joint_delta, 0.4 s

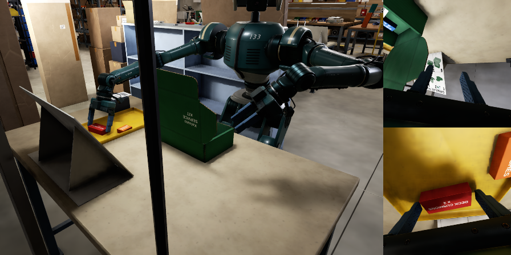R joints 65 41 -65 53 -108 61 -3, 656 -376 28, 40 8 -91, -19 98 0, 108. L joints 76 70 -74 100 -74 48 -23, 550 273 207, 52 -56 -64, 71 70 -4, 55. Torso joints 370. Base. Camera 1152 644 527, -66 -61 -43, -68 74 -1

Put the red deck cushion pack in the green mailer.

R498495499492499494497500 B500500500
